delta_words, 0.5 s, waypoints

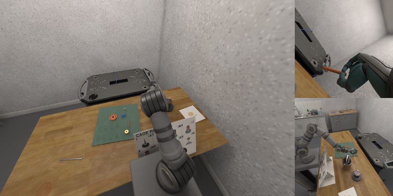R 50 572 655, 13 79 60, -20 -57 80, 0, tips 15 31 90, 16 46 92, 5 37 53. Base. Camera 817, 0 71 71, 100 0 0

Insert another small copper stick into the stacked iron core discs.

R right 50 away 10 tipaway 3 ccw 18 tipright 18t501505498i501494496m500500500
